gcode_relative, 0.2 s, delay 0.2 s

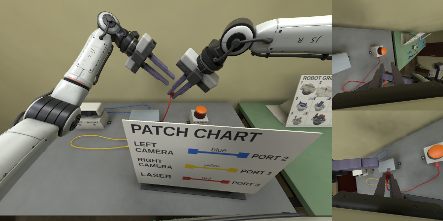R 509 -56 283, 32 48 -82, -36 -73 -58, 14. L 564 -45 317, -11 -74 -66, -4 -66 75, 26. Base. Head -4 46. Camera 150 -6 557, 70 -5 -72, -7 -100 0

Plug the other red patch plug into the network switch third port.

T1 G91 G1 X-9.9 Y21.9 Z-38.1 A-6.7 B-0.5 C3.2 S0.0
T2 G91 G1 X7.2 Y1.0 Z1.2 A-0.1 B-0.3 C0.3 S25.9
